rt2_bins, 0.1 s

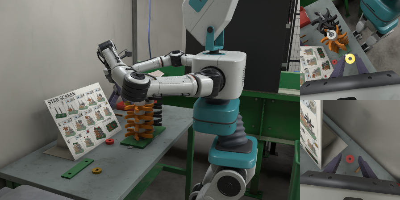R 704 -143 91, 41 28 -87, 56 -83 -1, 68. L 408 190 264, -18 -37 -91, -90 43 1, 39. Base. Camera -137 1348 630, 34 -90 -27, -93 -36 1

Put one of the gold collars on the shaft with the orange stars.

0 130 127 122 128 128 124 120 129 110 134 127 127 127 253 128 128 128
